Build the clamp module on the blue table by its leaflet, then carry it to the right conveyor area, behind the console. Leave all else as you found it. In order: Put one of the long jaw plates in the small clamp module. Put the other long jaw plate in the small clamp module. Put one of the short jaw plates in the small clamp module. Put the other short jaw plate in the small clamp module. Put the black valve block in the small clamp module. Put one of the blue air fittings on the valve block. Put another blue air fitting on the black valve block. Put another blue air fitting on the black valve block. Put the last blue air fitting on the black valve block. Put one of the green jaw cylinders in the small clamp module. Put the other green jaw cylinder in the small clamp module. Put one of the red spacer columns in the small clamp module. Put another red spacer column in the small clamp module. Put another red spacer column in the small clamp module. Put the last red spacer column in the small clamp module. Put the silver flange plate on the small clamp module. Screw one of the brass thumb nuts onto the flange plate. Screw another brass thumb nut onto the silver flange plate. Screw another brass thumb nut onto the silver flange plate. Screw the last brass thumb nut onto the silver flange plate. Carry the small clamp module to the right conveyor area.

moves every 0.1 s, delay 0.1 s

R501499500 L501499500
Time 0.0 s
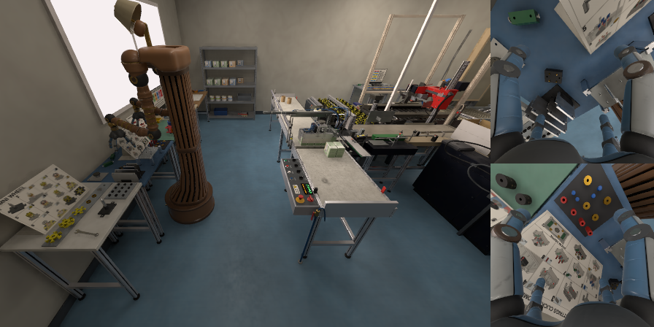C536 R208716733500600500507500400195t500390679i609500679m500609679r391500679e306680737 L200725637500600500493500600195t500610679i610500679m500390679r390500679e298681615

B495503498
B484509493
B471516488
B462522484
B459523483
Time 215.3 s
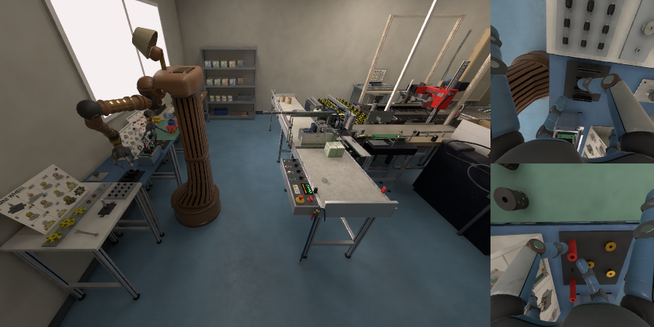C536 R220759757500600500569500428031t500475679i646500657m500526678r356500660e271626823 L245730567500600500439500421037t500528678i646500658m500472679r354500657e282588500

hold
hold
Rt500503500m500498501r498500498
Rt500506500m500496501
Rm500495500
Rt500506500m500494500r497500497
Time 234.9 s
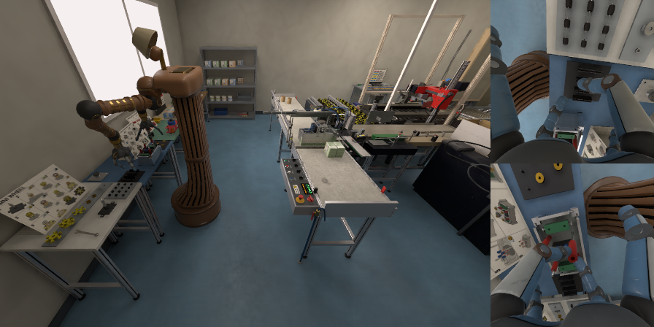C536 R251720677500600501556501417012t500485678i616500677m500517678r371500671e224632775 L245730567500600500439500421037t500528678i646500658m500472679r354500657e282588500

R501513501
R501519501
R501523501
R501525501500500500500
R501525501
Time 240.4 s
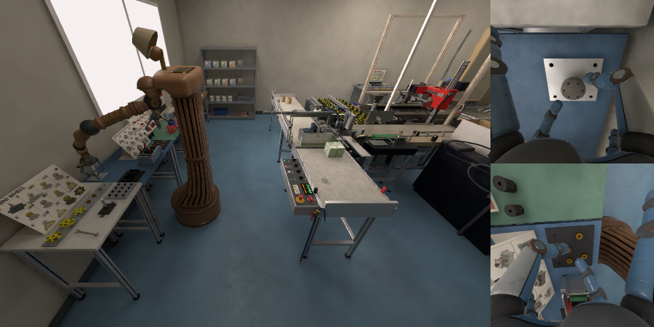C536 R238729762500600500565500424026t500477679i646500658m500522678r354500658e283592828 L151765586501600501429501430069t500545678i646500658m500456679r354500657e229636546

L501507500
hold
hold
hold
Lt500496500m500504500
hold
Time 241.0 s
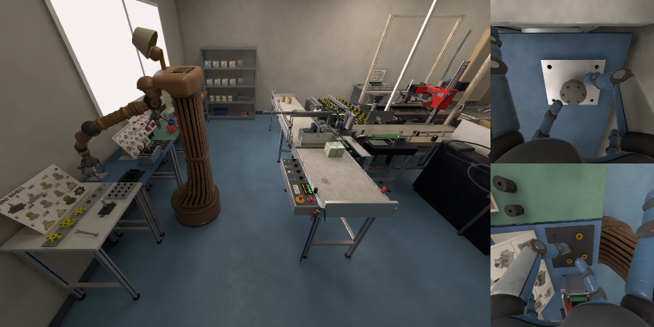C536 R238729762500600500565500424026t500477679i646500658m500522678r354500658e283592828 L151767586500600500429500430068t500544678i646500658m500456679r354500657e229637547

Lm500504500
Lt500496500m500504500
Lm500504500
Lt500496500m500504500
Lt500496500m500505500
Lm500505500
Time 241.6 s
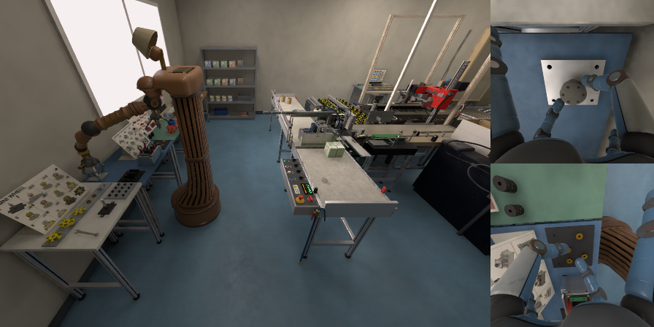C536 R238729762500600500565500424026t500477679i646500658m500522678r354500658e283592828 L151767586500600500429500430054t500537678i646500658m500463679r354500657e229637547

Lt500501500m500505500
Lm500501500
Lt500491497i497500502m500512495r503500503
Lt500481492i492500506m500525487r507500506
Lt500475488i492500506m500534480r507500506
Li492500506r508500506
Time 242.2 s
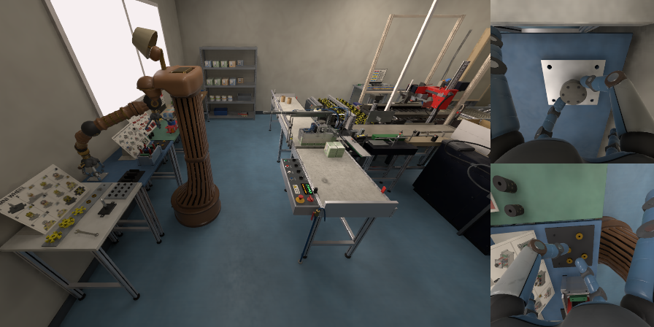C536 R238729762500600500565500424026t500477679i646500658m500522678r354500658e283592828 L151767586500600500429500430047t500534678i641500662m500468678r358500661e229637547

Li492500506m500534480r508500506
L502494500t500477488i492500505r508500506
L502485500i492500505r508500505
L501471499i492500505r508500505e497482495
L500460500i493500504r508500505e497473493
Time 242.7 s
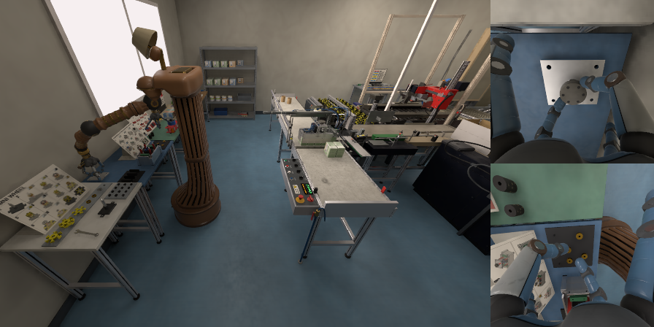C536 R238729762500600500565500424026t500477679i646500658m500522678r354500658e283592828 L151764586500600500429500430046t500534678i629500670m500468678r370500670e229633545

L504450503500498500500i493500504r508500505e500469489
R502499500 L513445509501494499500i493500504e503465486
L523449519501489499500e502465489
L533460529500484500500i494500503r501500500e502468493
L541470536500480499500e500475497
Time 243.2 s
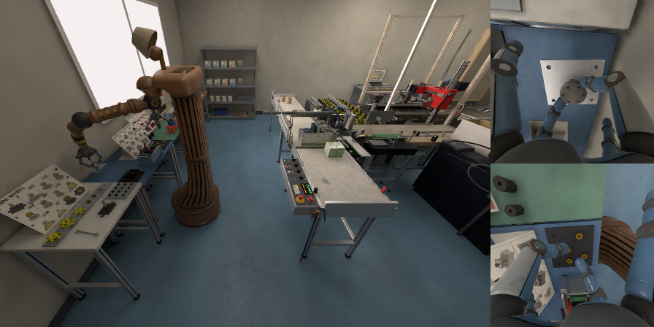C536 R239729762500600500565500424026t500477679i646500658m500522678r354500658e283592829 L158738592499600500439499421046t500534678i619500675m500468678r379500675e231612537

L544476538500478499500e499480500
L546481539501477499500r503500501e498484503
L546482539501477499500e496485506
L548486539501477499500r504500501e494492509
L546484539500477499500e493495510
